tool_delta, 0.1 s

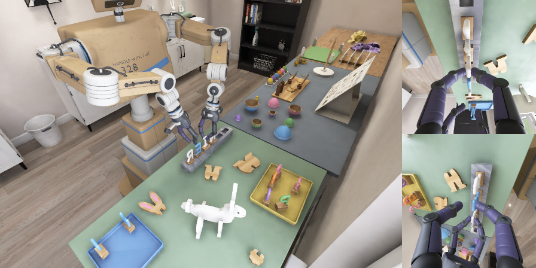R -57 632 669, 34 94 -5, -71 29 64, 23, tips 0 -20 146, 0 20 147. L 6 675 740, -20 95 -23, 77 1 -64, 6, tips 0 11 146, 0 -12 147. Base. Camera 1547, -2 66 75, 100 2 0

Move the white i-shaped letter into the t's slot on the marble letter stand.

R499500500500500500501t500499500i500500500 L504500504500497500494t500494498i500509497 B500500500
